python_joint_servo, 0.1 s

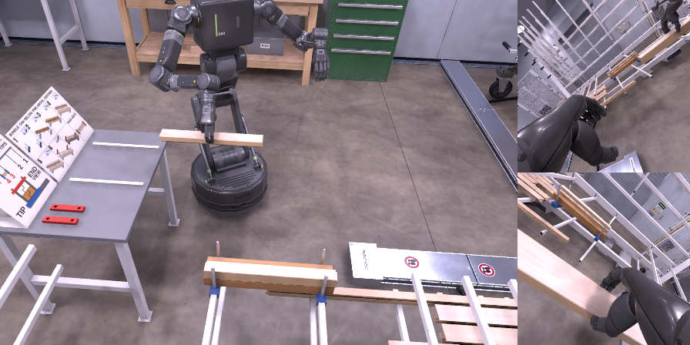R joints 47 34 -39 88 21 -88 57, 576 -298 276, 0 0 -100, 87 -50 0, 50, tips 15 14 124, 24 79 125, 7 79 125, -11 43 56, -22 42 51. L joints 1 48 12 123 63 -63 -6, 429 311 351, 32 -14 -94, -84 42 -34, 60, tips 15 -9 124, 21 -84 125, 4 -84 125, -12 -85 122, -27 -87 109. Torso joints 389. Base. Camera 1871 -717 1261, -67 34 -66, 43 90 2
right.servo_j([0.813, 0.597, -0.678, 1.531, 0.361, -1.531, 0.990])
right.gripper.move(0.050)
right.move_thumb(0.015, 0.014, 0.124)
right.move_index(0.024, 0.079, 0.125)
right.move_middle(0.007, 0.079, 0.125)
right.move_ring(-0.011, 0.043, 0.056)
right.move_little(-0.022, 0.042, 0.051)
left.servo_j([0.015, 0.844, 0.204, 2.146, 1.093, -1.104, -0.111])
left.gripper.move(0.060)
left.move_thumb(0.015, -0.009, 0.124)
left.move_index(0.021, -0.084, 0.125)
left.move_middle(0.004, -0.084, 0.125)
left.move_ring(-0.012, -0.085, 0.122)
left.move_little(-0.027, -0.087, 0.109)
torso.move(0.389)
base.move(0.000, 0.000, 0.000)

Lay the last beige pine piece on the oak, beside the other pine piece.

right.servo_j([0.818, 0.593, -0.679, 1.528, 0.361, -1.534, 0.989])
right.gripper.move(0.035)
right.move_thumb(0.018, 0.048, 0.115)
right.move_index(0.022, 0.061, 0.122)
right.move_middle(0.006, 0.063, 0.121)
right.move_little(-0.021, 0.041, 0.052)
left.servo_j([0.016, 0.844, 0.204, 2.142, 1.095, -1.103, -0.114])
base.move(0.019, -0.002, 0.000)
